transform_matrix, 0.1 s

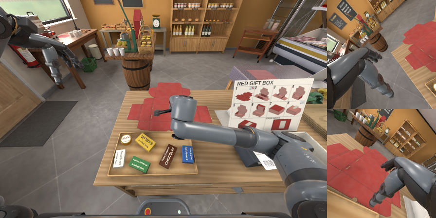R 513 -51 968, 20 -1 -98, 98 -1 20, 96, tips 17 -13 122, 29 106 123, 6 107 125, -18 107 121. L 508 347 1185, 0 0 -100, -100 0 0, 96, tips 17 13 122, 29 -106 123, 6 -107 125, -18 -107 121. Base. Head 0 46. Camera 131 0 1378, 70 0 -72, 0 -100 0
right matrix: 0.013 0.979 0.203 0.513 1.000 -0.012 -0.009 -0.051 -0.006 0.203 -0.979 0.968; gripper: 0.096; thumb: 0.017 -0.013 0.122; index: 0.029 0.106 0.123; middle: 0.006 0.107 0.125; ring: -0.018 0.107 0.121
left matrix: 0.000 -1.000 0.000 0.508 -1.000 0.000 0.000 0.347 0.000 0.000 -1.000 1.185; gripper: 0.096; thumb: 0.017 0.013 0.122; index: 0.029 -0.106 0.123; middle: 0.006 -0.107 0.125; ring: -0.018 -0.107 0.121
base: 0.000 0.000 0.000
head: -0.001 0.801

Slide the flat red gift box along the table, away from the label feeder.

right matrix: 0.048 0.983 0.177 0.507 0.999 -0.047 -0.007 -0.050 0.002 0.177 -0.984 0.963; index: 0.029 0.106 0.124
left matrix: 0.000 -1.000 0.000 0.507 -1.000 0.000 0.000 0.346 0.000 0.000 -1.000 1.185
